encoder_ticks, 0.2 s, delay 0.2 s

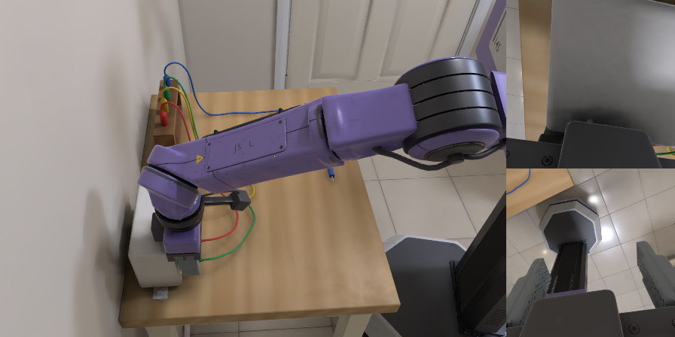R joints 170 50 47 113 2 -122 90, 361 -223 371, 0 0 -100, 0 -100 0, 94. L joints 114 25 17 58 -10 -72 33, 626 376 41, -1 0 -100, 23 -97 0, 29. Torso joints 753. Base. Camera 458 742 693, 11 -66 -74, -99 -17 0
3980,2614,2585,3330,2071,655,3073,94,3349,2335,2244,2706,1933,1233,2421,29,753,0,0,2048

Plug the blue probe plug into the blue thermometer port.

3981,2614,2585,3331,2071,655,3073,94,3378,2340,2237,2734,1927,1238,2426,29,754,0,0,2048
